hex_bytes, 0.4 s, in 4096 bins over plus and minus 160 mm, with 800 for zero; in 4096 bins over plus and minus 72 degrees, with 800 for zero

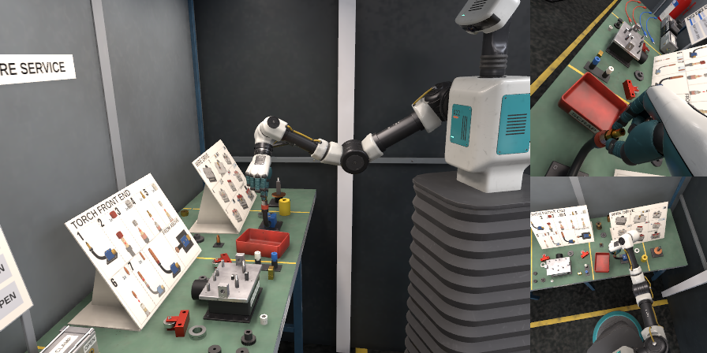R -21 449 1358, 0 100 0, -27 0 -96, 3, tips 15 33 125, 15 60 126, 6 44 74, -10 40 66, -21 39 59. Base. Camera 600, -1 27 96, 100 4 0

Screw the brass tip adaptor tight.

8028017FB80C803A20FFF8168927B581B7857BC8018007D88007FF7D880A8017DF800800800
